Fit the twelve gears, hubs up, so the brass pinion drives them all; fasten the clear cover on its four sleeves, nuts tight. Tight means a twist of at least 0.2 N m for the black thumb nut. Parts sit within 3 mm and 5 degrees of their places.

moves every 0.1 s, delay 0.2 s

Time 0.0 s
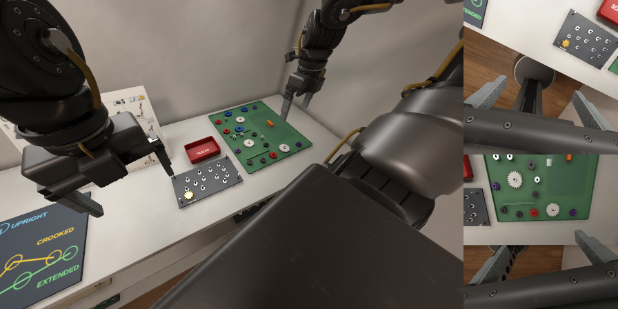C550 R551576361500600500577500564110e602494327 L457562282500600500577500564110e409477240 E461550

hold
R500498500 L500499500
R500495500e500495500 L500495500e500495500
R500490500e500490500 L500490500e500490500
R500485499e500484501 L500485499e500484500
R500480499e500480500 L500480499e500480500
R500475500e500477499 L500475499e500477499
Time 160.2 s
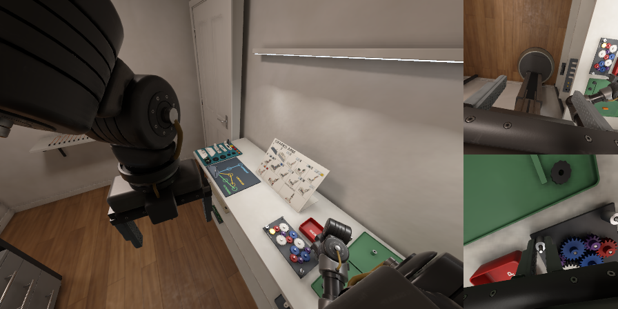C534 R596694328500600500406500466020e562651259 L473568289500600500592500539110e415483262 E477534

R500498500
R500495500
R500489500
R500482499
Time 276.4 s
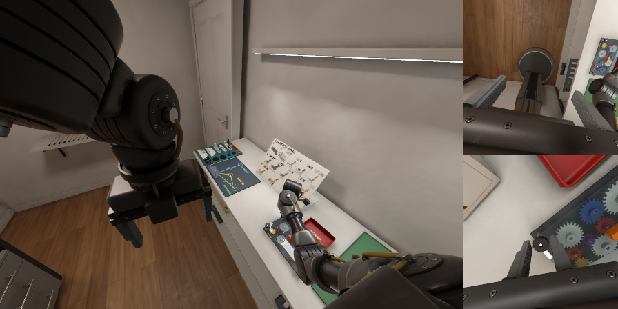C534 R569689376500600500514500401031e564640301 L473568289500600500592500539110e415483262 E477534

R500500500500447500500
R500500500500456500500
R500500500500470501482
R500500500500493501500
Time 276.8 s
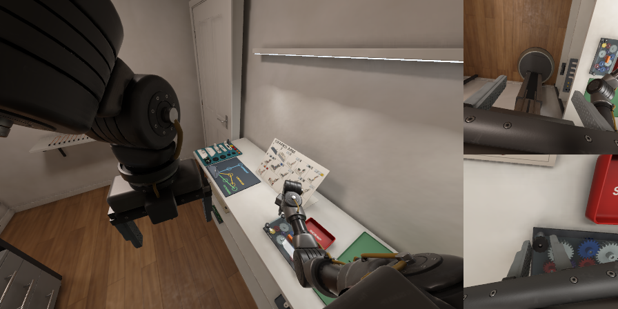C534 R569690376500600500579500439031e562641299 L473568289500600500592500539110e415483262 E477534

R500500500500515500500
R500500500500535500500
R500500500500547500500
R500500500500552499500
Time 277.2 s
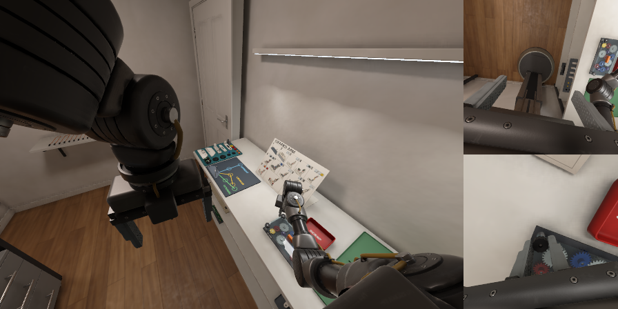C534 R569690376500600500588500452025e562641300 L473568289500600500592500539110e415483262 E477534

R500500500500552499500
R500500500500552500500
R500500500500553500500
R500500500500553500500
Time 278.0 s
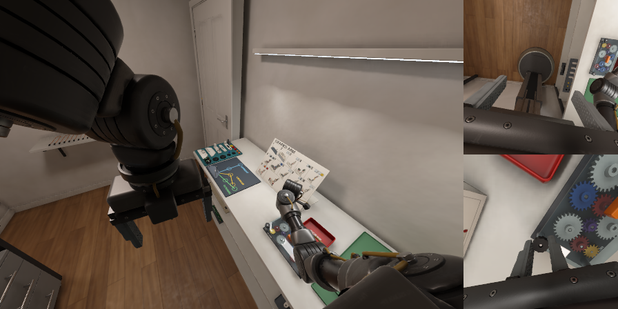C534 R569690376500600500465500406025e564639303 L473568289500600500592500539110e415483262 E477534

R500500500500532500500
R500500500500518500500
R500500500500507500500
hold
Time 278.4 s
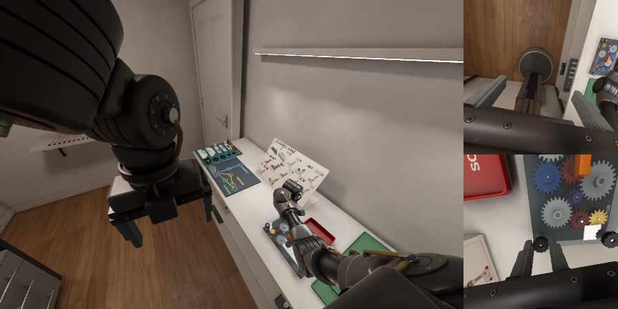C534 R569690376500600500418500443025e564637307 L473568289500600500592500539110e415483262 E477534

hold
R500500500500512500500
R500500500500522500500
R500500500500528500500e500497504
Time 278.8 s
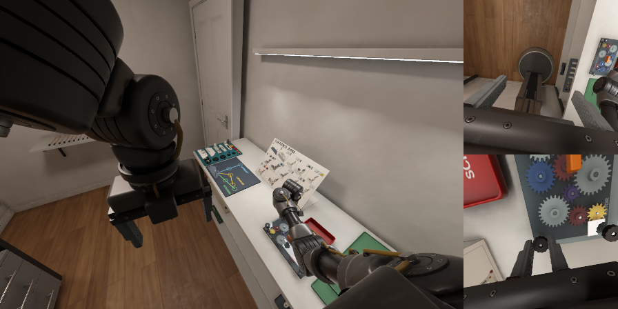C534 R569690376500600500415500447025e564637307 L473568289500600500592500539110e415483262 E477534

R500500500499526500500
R500500500499518500500
hold
hold
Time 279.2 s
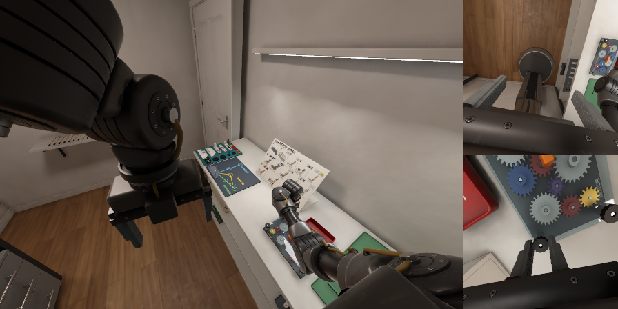C534 R569690376500600500404500473025e564636309 L473568289500600500592500539110e415483262 E477534

hold
R500500500500501500510
R500500500500501500509
hold
hold
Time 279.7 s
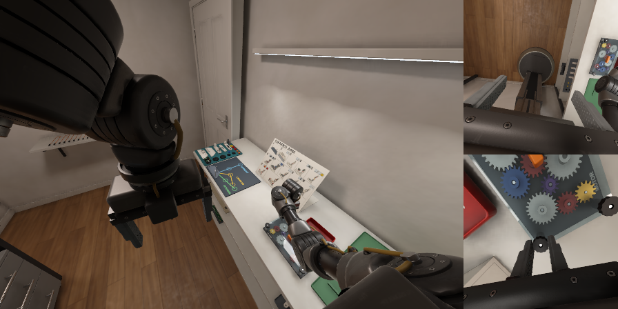C534 R569690376500600500401500483024e564636309 L473568289500600500592500539110e415483262 E477534

R500497500501498500500
R500494500501495500500
R501490499500493500500
R501486498500492500500
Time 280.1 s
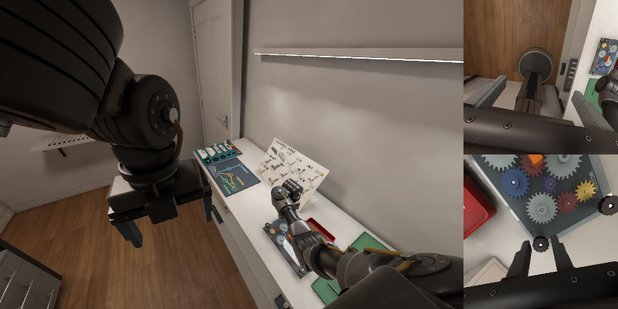C534 R569689376500600500401500483033e564636309 L473568289500600500592500539110e415483262 E477534

R505487495500492500500
R510492490500493500500
R517495483499495500527e520507481
R525496475499499500500e524510472
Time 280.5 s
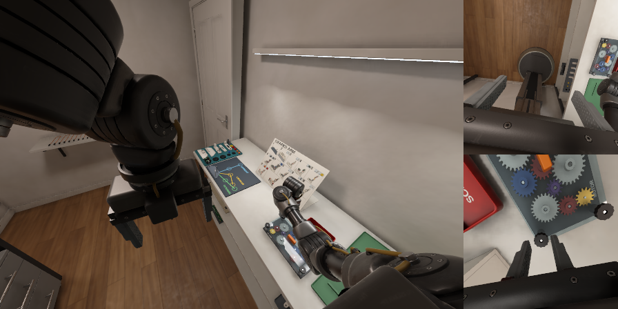C534 R570685375500600501404500473033e570636308 L473568289500600500592500539110e415483262 E477534

R533494468500502500500e529510466
R538491463500504501500e526512459
R535490466500504501500e514513460
R524493476500503500500e502511471
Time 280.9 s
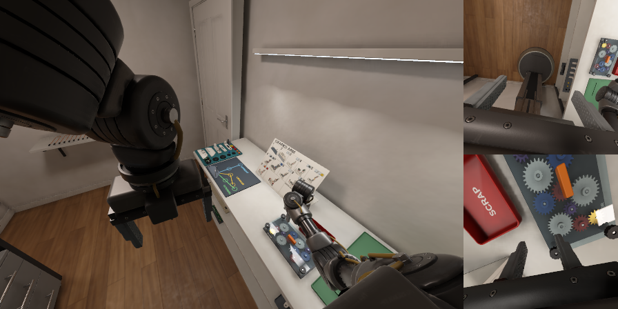C534 R579683366500600500405500470055e580639298 L473568289500600500592500539110e415483262 E477534

R514495487e495507483
R509496491e492506489
R509495491499501500500e490506490
R509495491500502500500e486507491
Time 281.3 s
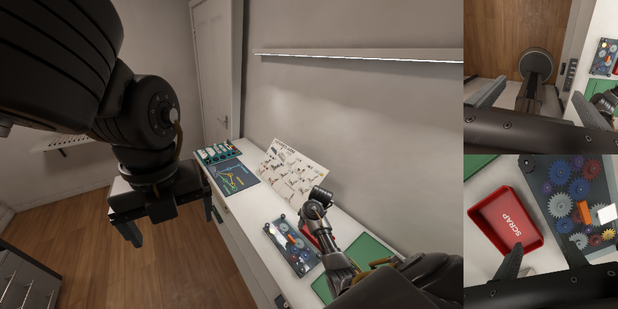C534 R590679356500600501404500474060e583643286 L473568289500600500592500539110e415483263 E477534

R510495490e481507493
R511494491500501500500e470507498
R509496491500501500500e460505505
R505499493e469503505
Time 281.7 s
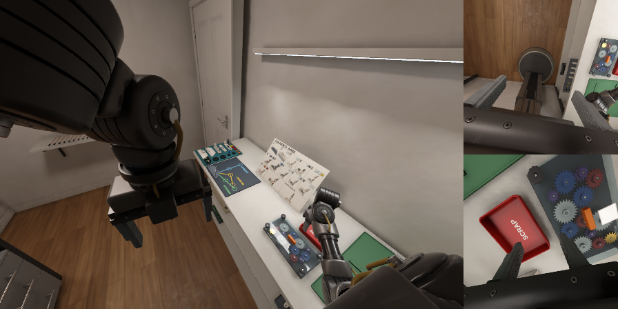C534 R594677352500600500403500475060e577646281 L473568289500600500592500539110e415483262 E477534

Re486501502
hold
hold
hold
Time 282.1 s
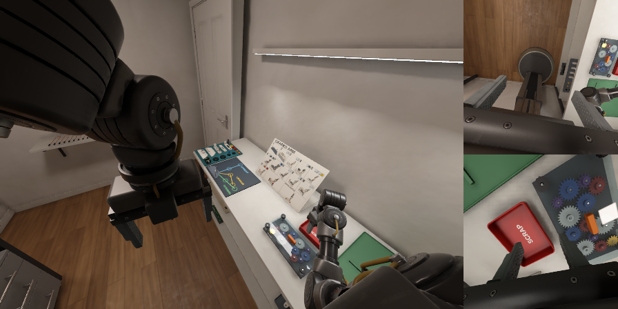C534 R597676350500600500403500476060e566647283 L473568289500600500592500539110e416483262 E477534

hold
hold
hold
hold
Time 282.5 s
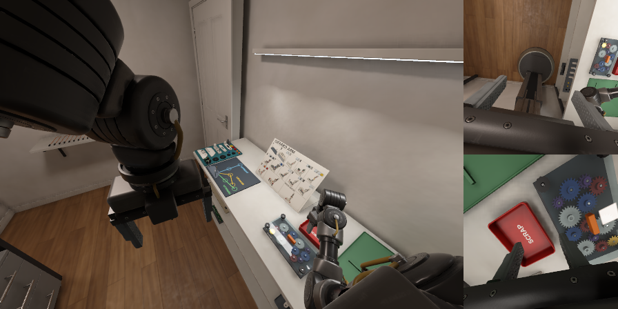C534 R597677350500600500403500476060e566647283 L473568289500600500592500539110e415483262 E477534

hold
hold
hold
hold
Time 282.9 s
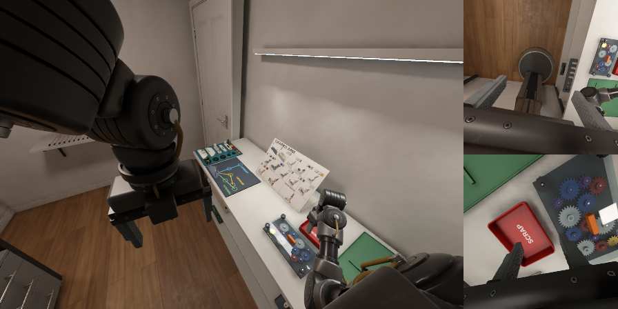C534 R597677350500600500403500476060e566647283 L473568289500600500592500539110e415483262 E477534

hold
hold
hold
hold
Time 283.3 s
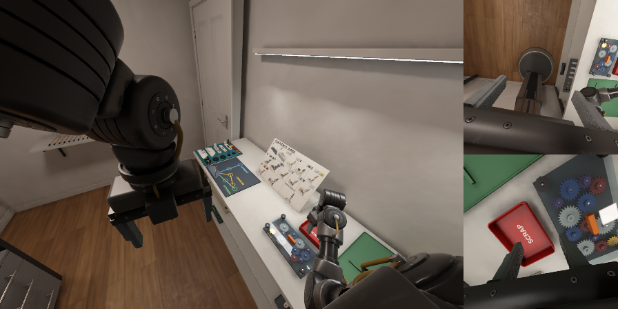C534 R597677350500600500403500476060e566647283 L473568289500600500592500539110e415483262 E477534

hold
hold
hold
hold
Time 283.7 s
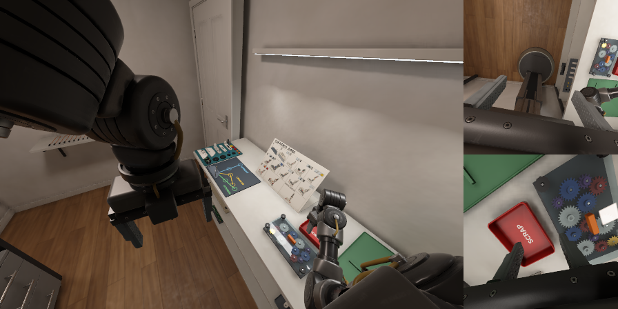C534 R597677350500600500403500476060e566647283 L473568289500600500592500539110e415483262 E477534

done
